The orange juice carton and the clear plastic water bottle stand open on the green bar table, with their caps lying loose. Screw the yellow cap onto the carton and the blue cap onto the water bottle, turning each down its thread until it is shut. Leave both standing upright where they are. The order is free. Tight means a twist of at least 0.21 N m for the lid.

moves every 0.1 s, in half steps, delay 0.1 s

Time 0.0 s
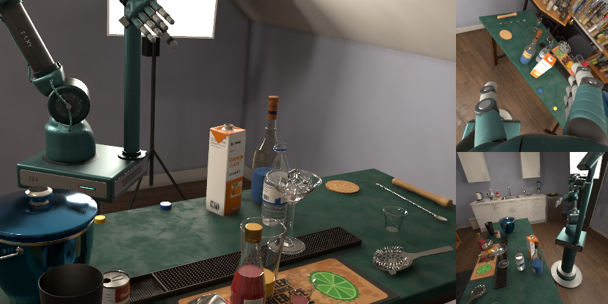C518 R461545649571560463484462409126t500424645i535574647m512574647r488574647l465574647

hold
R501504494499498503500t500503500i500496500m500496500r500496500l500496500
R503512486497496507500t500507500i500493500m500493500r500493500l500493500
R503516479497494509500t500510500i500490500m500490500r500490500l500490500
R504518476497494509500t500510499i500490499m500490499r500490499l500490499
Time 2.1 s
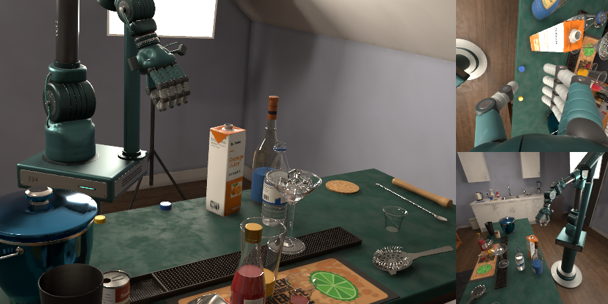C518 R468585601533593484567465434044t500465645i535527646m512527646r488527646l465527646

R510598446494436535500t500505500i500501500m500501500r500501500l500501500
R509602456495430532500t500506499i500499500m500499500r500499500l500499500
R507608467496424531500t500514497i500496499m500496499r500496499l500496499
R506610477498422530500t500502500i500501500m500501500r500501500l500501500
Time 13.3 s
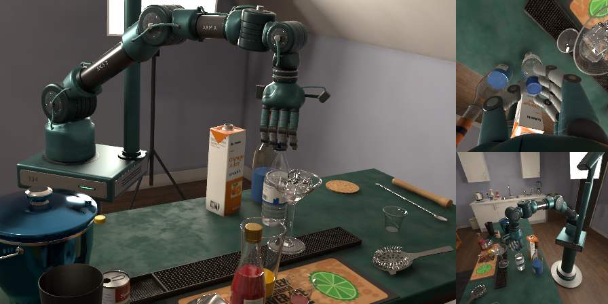C518 R540595577504600497468498405021t500481643i535510644m512519646r488521646l465511644

hold
Rt500496499i500511503m500510500r500510500l500511503
Rt500476502i500514503m500515502r500515502l500514503
Rt500474503i500516504m500516503r500516502l500516504
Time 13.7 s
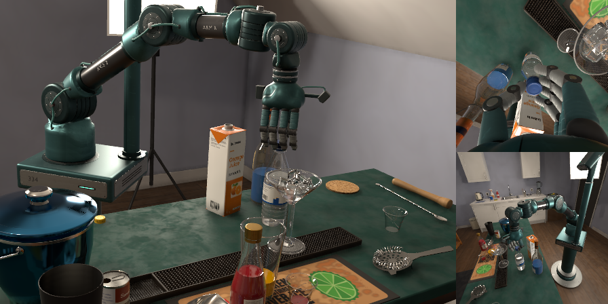C518 R540595577504600497468498405026t500480643i535515645m512523646r488525646l465515645

Rt500475502i500516503m500516502r500516501l500516503
Rt500475499i500515502m500515500r500515500l500516502
Rt500482498i500513500m500513499r500514499l500514500
Rt500490498i500512499m500511498r500509499l500512499
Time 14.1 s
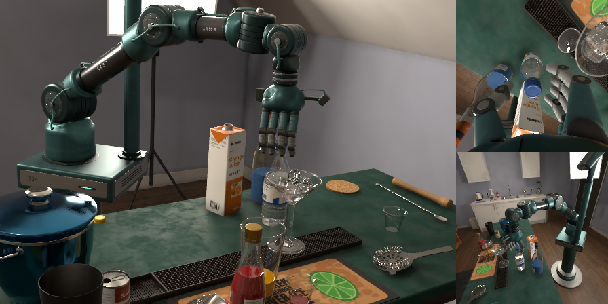C518 R540596577503600497468499405072t500453646i535534649m512542648r488545648l465535649

Rt500496499i500511499m500507499l500512499
Ri500512498l500511498
hold
Rl500504499
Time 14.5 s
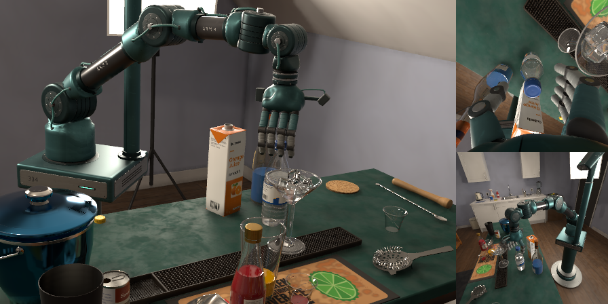C518 R540596577503600498468499405086t500447644i535547647m512550647r488551647l465548647

hold
hold
R500502500503524501500
R497506499504548502500
R496524498505562504500
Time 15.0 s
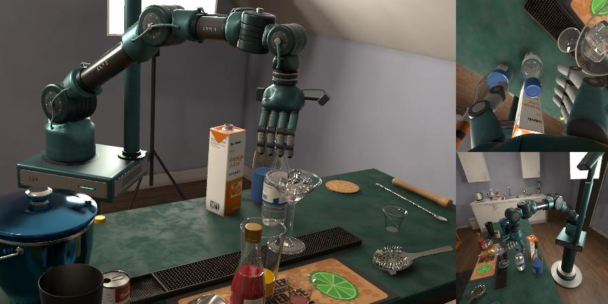C518 R540596577503600498464499407086t500447644i535551647m512551647r488551647l465550647

R496546498503560505500
R498570497502542503500
R500580500
R500574500
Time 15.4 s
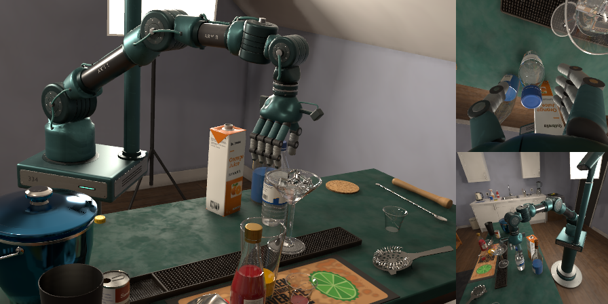C518 R539606577500600500431500428086t500447644i535551647m512551647r488551647l465550647

R500560500
R500544500
R500534500500502500500
R500524500500520500500
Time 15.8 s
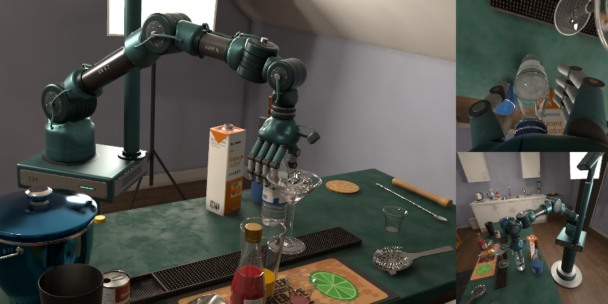C518 R539617577500600500430500428086t500447644i535551647m512551647r488551647l465550647

R498528501501538502500
R498532501501550502500
R498536501501552502500
R498538501501552502500
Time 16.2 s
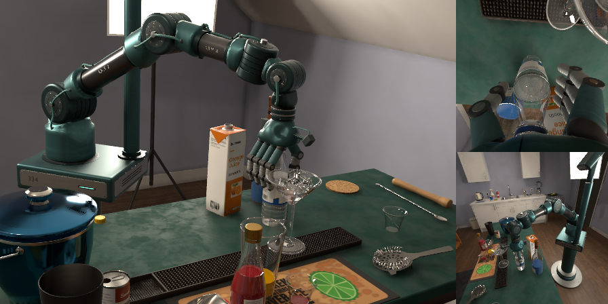C518 R539617577501600499417500444086t500447644i535551647m512551647r488551647l465550647

R498540501501552502500
R498540501502554503500
R498542501502554503500
R498542501501554502500
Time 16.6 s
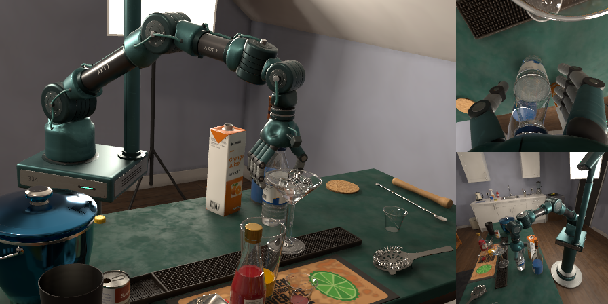C518 R539617577501600499403501476086t500447644i535551647m512551647r488551647l465550647

R498542501501550502500
R498542501502534503500
hold
hold
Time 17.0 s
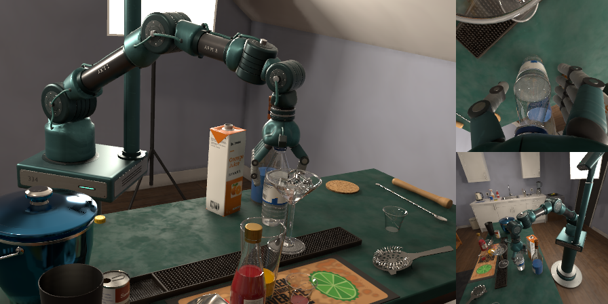C518 R539617577501600499400501506086t500447644i535551647m512551647r488551647l465550647

hold
R497544499502516503500
R497544499502530503500
R497544499502536503500
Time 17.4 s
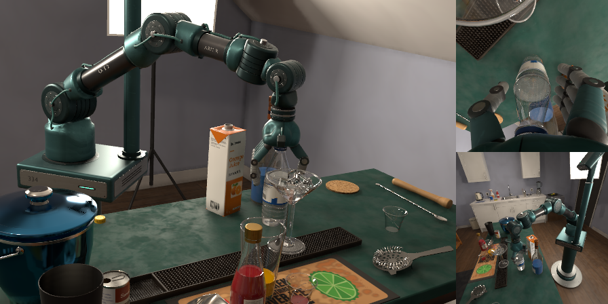C518 R539617577501600499401501511086t500447644i535551647m512551647r488551647l465550647

R497546502502536503500
R497546502502524503500
R497546502501512502500
hold
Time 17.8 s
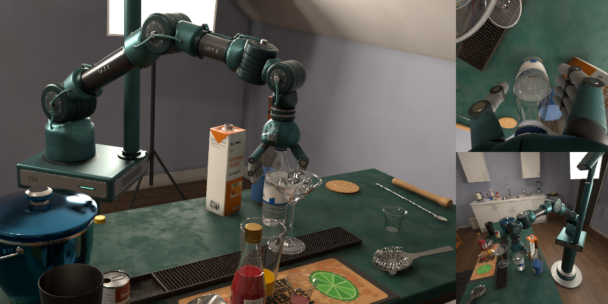C518 R539617577501600499405501531086t500447644i535551647m512551647r488551647l465550647

hold
hold
R498534501
R498522501
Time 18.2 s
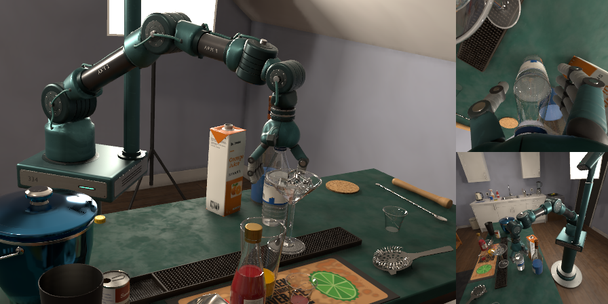C518 R539617577501600499405502532086t500447644i535551647m512551647r488551647l465550647

R498510501
R498496501
R498478501
R498458501
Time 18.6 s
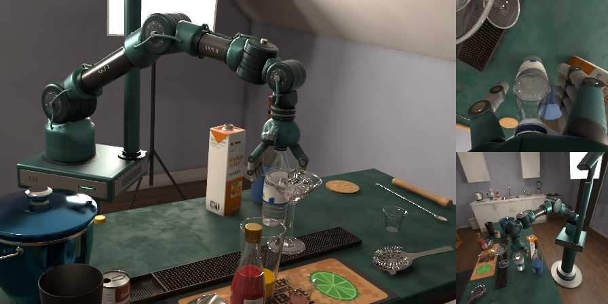C518 R539617577500600500405501532086t500447644i535551647m512551647r488551647l465550647

R500434500
R500418500
R500410500499500498500
R500406500498500497500
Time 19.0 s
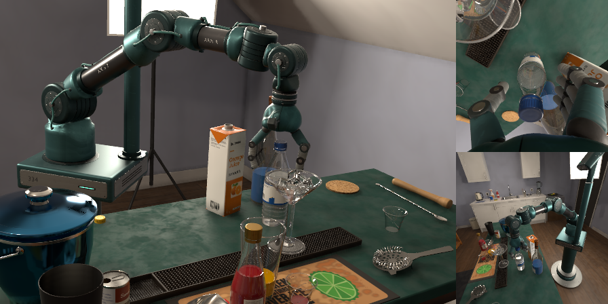C518 R539605577500600500405500533086t500447644i535551647m512551647r488551647l465550647

R500410500496500493500
R498416501493500490500
R498432501493500490500
R498450501496500493500
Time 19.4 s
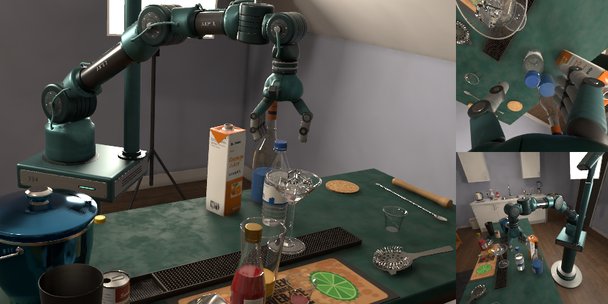C518 R539588577505600497406506533086t500447644i535551647m512551647r488551647l465550647

R500474500
hold
hold
hold
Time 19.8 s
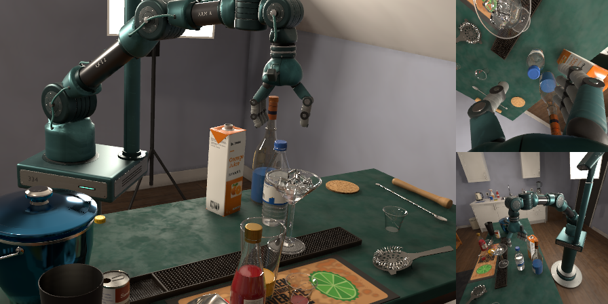C518 R539581577508600495406509532086t500447644i535551647m512551647r488551647l465550647

Rt500499500i500503500m500501500r500501500l500503500
Rt500496502i500512500m500507501r500507501l500512500
Rt500484502i500533494m500511502r500511502l500533494
Rt500480501i500545485m500519500r500518500l500541488
Rt500481499i500532487m500513500r500512500l500534486
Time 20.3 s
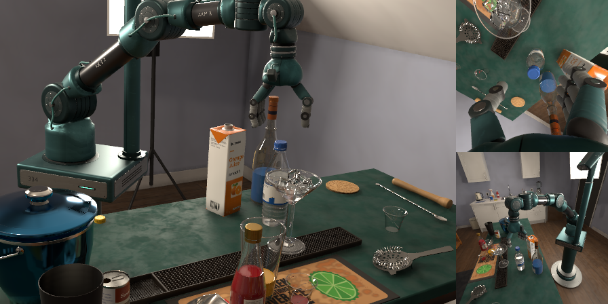C518 R539581577508600495406509532097t500442646i535565646m512557648r488558648l465564646

Rt500488498i500518490m500509499r500509499l500519489
Rt500494498i500508494m500505499r500506499l500508494
Ri500506495l500506496
hold
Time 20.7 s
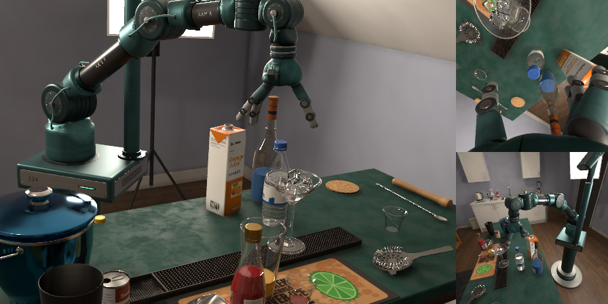C518 R539581577508600495406509532126t500426645i535599632m512572647r488572647l465598633

R487500499500496500500t500502499m500497500r500496500l500503498
R463502495498488501500t500506500m500493500r500492500
R432504491498476501500t500509500m500490500r500490500
R404508488499466503500t500510499m500490499r500490499
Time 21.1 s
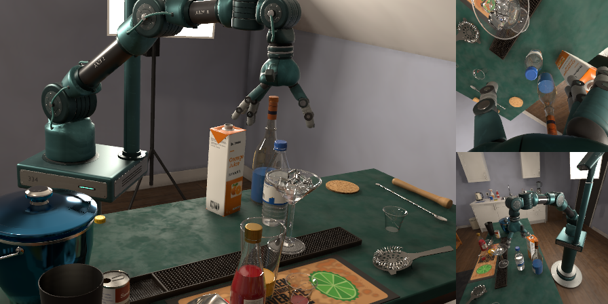C518 R536581577508600495405509529124t500428645i535602629m512570647r488569647l465602629

R386510486498462504500t500509499m500490499r500490499
R379510486498458504500t500508499m500490499r500490499
R377510487498458504500t500507499m500490500r500490500
R376510485499458506500t500507499m500489500r500489500
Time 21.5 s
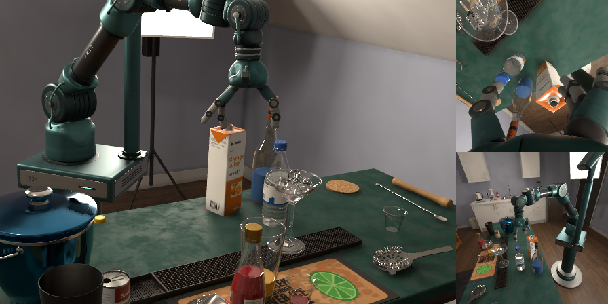C518 R515583574507600495400507504100t500438645i535602629m512556646r488556646l465603629

R379510486499458506500t500507500m500489501r500488501
R379510486499458506500t500508500m500488500r500488500
R376510485499458503500t500509500m500488500r500488500
R379512486499458503500t500510500m500488500r500488500
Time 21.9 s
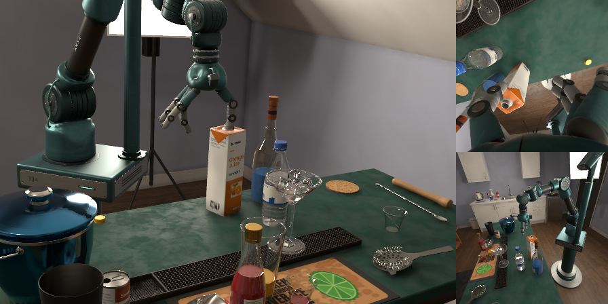C518 R491585571506600496403505475081t500444645i535602629m512543647r488543647l465603629

R379512486499458506500t500511500m500489500r500488500
R377510487499458506500t500511500m500489500r500488500
R377512487499454506500t500511500m500495500r500495500
R379520486501446504500t500510500m500495500r500495500
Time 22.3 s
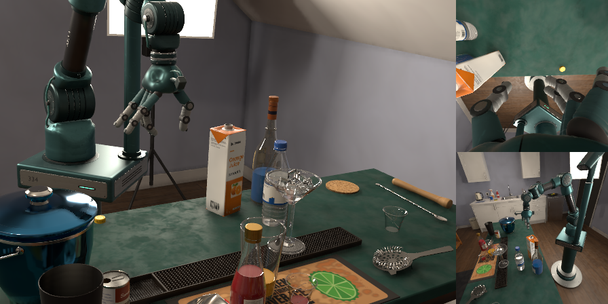C518 R466588569505600497415502448057t500454645i535602629m512530647r488529647l465603629

R386532486499436506500t500511500m500497500r500498500
R396546487498422504500t500512500
R410558490498412504500t500506500r500499500
R431568493499404506500t500508498i500497502m500492498r500492498l500498501
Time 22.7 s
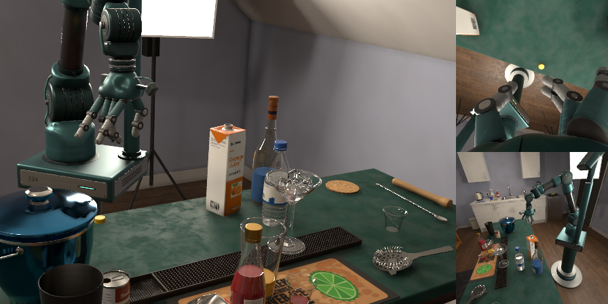C518 R444594566503600498444500417042t500465645i535602629m512525647r488525647l465603629

R449574495499400506500t500502500i500501500m500499500r500499500l500500499
R468582495499396506500t500505500m500501500r500501500l500501499
R479588497499392503500t500506499i500500501m500498500r500498500l500501500
R492592498499390503500t500501500i500500501m500502500r500502500l500501500
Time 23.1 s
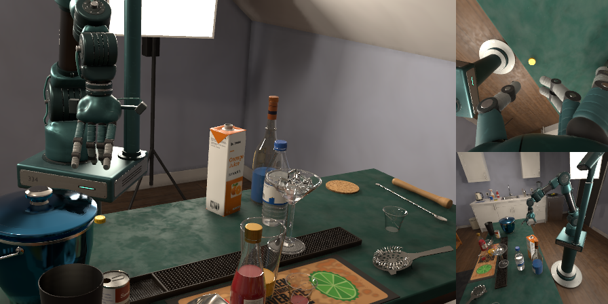C518 R432608565502600499508499400034t500470644i535603629m512523646r488522646l465602629

R496594501499390503500t500501500
R500582500499406503500t500501500
R500562500501428502500i500501499
R500536500500456500500
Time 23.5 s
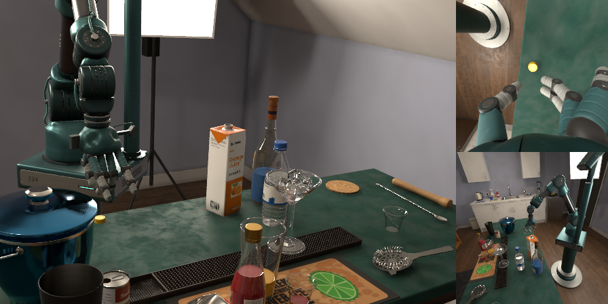C518 R431626565500600500572500431033t500473644i535602630m512524646r488524646l465602629

hold
hold
hold
hold
hold
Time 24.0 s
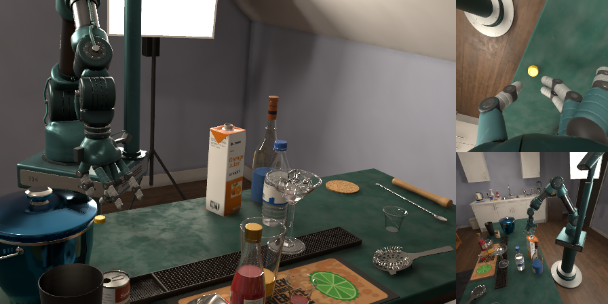C518 R431631565500600500584500446033t500473644i535602629m512524646r488524646l465602629

hold
R500518500
R502536499
R502554499
R502558499
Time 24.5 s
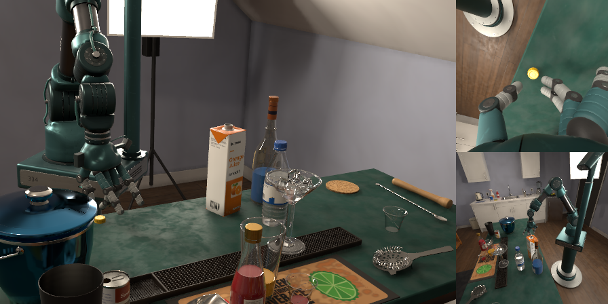C518 R431635565500600500584500446033t500473644i535602629m512524646r488524646l465603629

R501552502
R501538502
R500520500
hold
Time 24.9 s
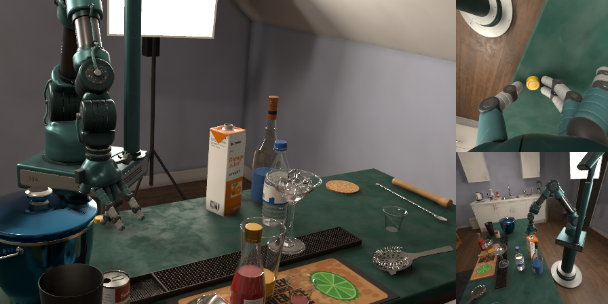C518 R431644565500600500584500446033t500473644i535602629m512524646r488524646l465603629

hold
R500502500
Rm500499501r500499501
Rt500504500m500496500r500496500
hold
Rm500495500r500495500
Rt500504500m500495500r500496500
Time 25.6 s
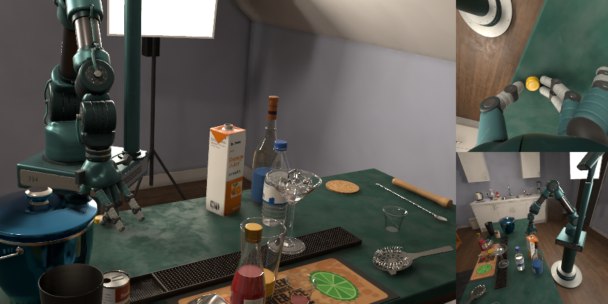C518 R431645565500600500584500446028t500475644i535602629m512522646r488521646l465603629

Rm500496500r500496500
Rt500504500m500495500r500495500
Rt500504500m500495500
Rt500499500r500495500
Rt500505499i500499501m500496499r500496499
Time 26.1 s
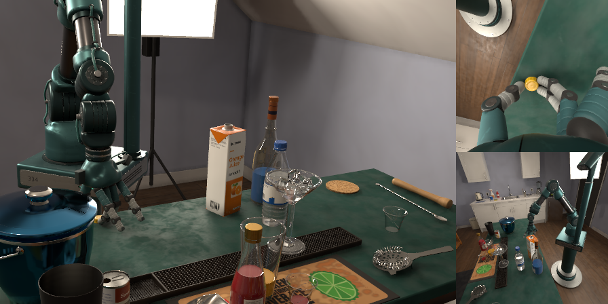C518 R431644565500600500584500446021t500477644i535602629m512517647r488516647l465603629

Rt500516494i500495504m500489495r500489495l500497503
Rt500526489i500494505m500482492r500482492l500494505
Rt500527487i500494505m500481491r500481491l500494505
Ri500494505m500480491r500481491l500494505
Rt500526488i500494505r500480491l500494505
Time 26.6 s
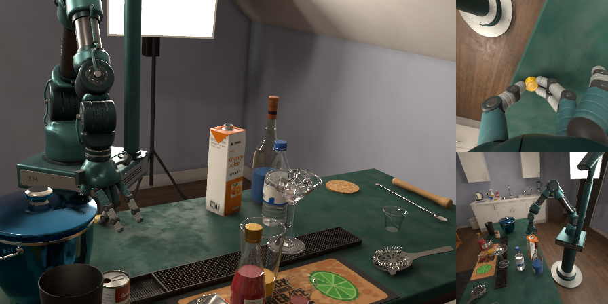C518 R431645565500600500584500446017t500480643i535597634m512515646r488514646l465598633

Ri500493505l500494505
Ri500493504l500494504
hold
Ri500494503
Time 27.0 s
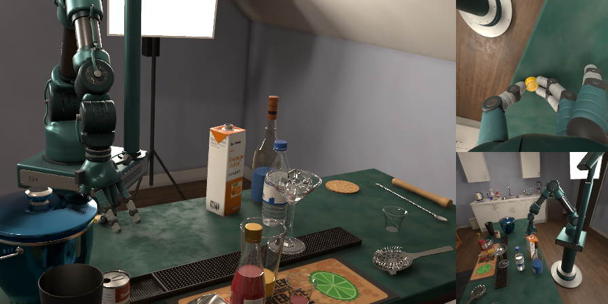C518 R431645565500600500584500446016t500480643i535589640m512515646r488514646l465590639

Ri500493504
hold
Ri500494503
hold
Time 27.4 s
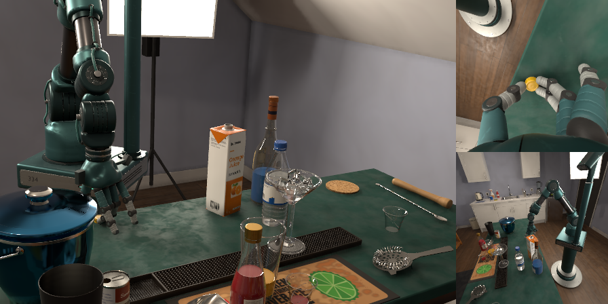C518 R431645565500600500584500446016t500480643i535582643m512515646r488514646l465585643

hold
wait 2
R500480500
R503454501500494500500
R518426505500472500500
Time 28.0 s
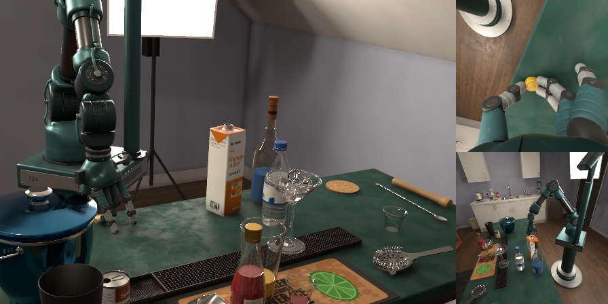C518 R431644565500600500584500446016t500480643i535578645m512515646r488514646l465585643

R536412515501446502500
R554404520501422502500
R562404522500410500500
R565404522500404500500
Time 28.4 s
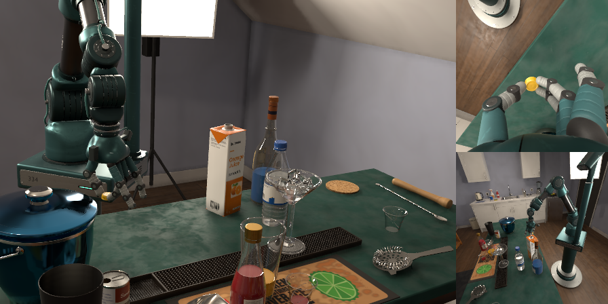C518 R437627567500600500597500475016t500480643i535578645m512515646r488514646l465585643

R564406525500404500500
R566406524500402500500
R566406524500402500500
R567408523501402502500
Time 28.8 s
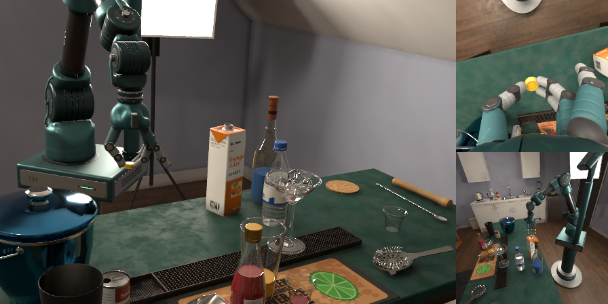C518 R450608572500600499591500541016t500480643i535578645m512515646r488514646l465585643

R570410526501402502500
R578420528502402499500
R586428533502402499500
R594444534500406500500
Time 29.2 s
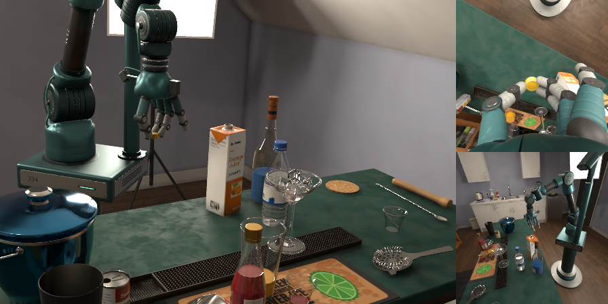C518 R464590577500600500546500589016t500480643i535578645m512515646r488514646l465585643

R601458537500410500500
R606476538500416500500
R609488539500422500500
R606494538500428500500
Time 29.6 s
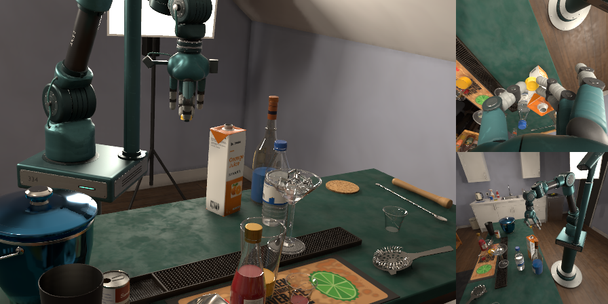C518 R484581584500600500485500599016t500480643i535578645m512515646r488514646l465585643

R598498537502436499500
R579500530502450499500
R556502521500464500500
R531500511499480498500
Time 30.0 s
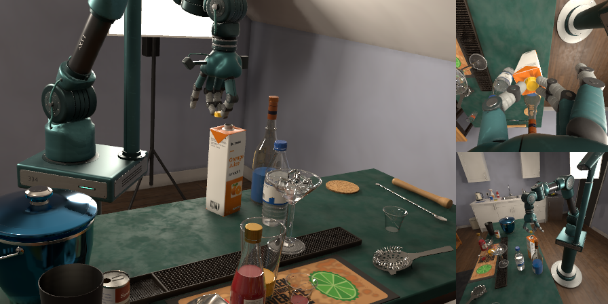C518 R503581591499600500444500583016t500480643i535578645m512515646r488514646l465585643

hold
hold
hold
R500500500
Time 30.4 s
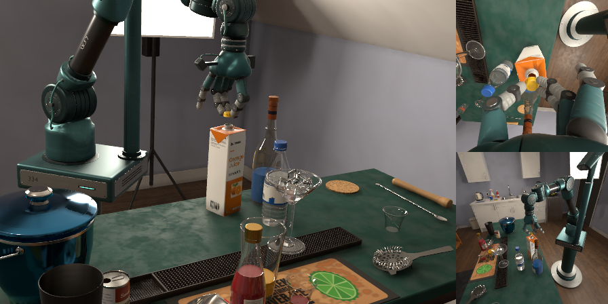C518 R507581592500600500437500577016t500480643i535578645m512515646r488514646l465585643

hold
hold
R500516500
R501528502
R501532502
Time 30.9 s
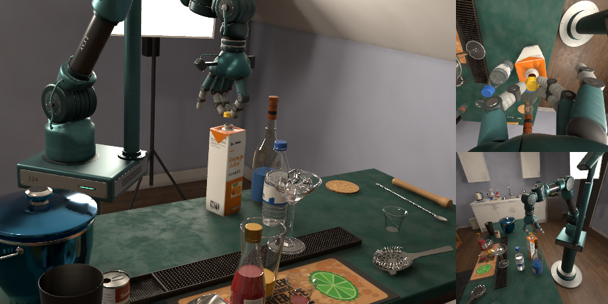C518 R507581592500600500437500578016t500480643i535578645m512515646r488514646l465585643

R500524500
R500520500
R500516500
hold
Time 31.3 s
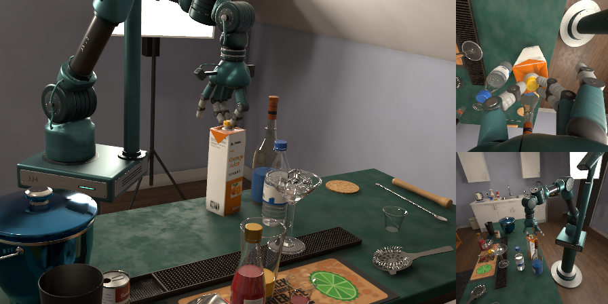C518 R507587593500600500437500578016t500480643i535578645m512515646r488514646l465585643

R500504500
hold
hold
R500508500500510500500
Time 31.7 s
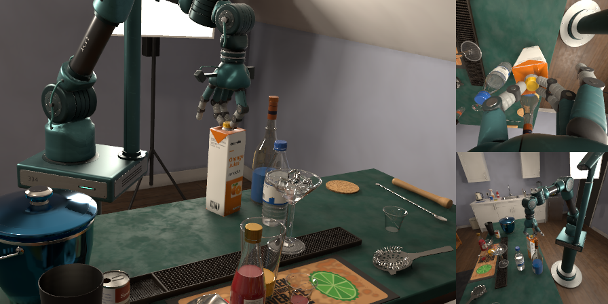C518 R507588593500600500437500578017t500480643i535578645m512515646r488514646l465585643

R500510500500526500500
R500510500500550500500
R500510500500570500500
R500510500500592500500
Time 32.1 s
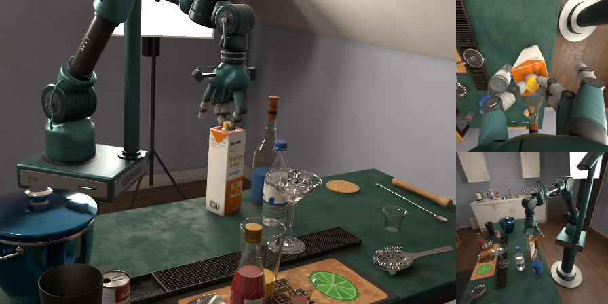C518 R507588593500600500451500587016t500480643i535578645m512515646r488514645l465585643

R500510500500606500500
R500510500500612500500
R500510500500614500500
R500510500500616500500
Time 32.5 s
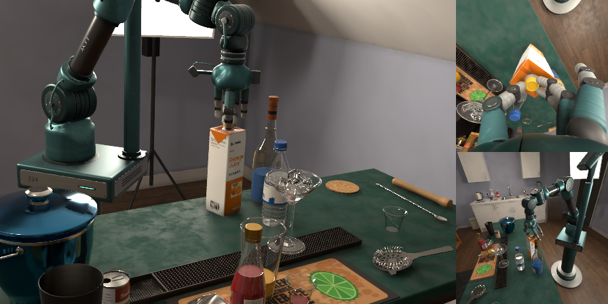C518 R507588592500600500516500599016t500480643i535578645m512515646r488514645l465585643

R498510501500616500500
R498510501500616500500
R498510501501616502500
R500510500501614502500
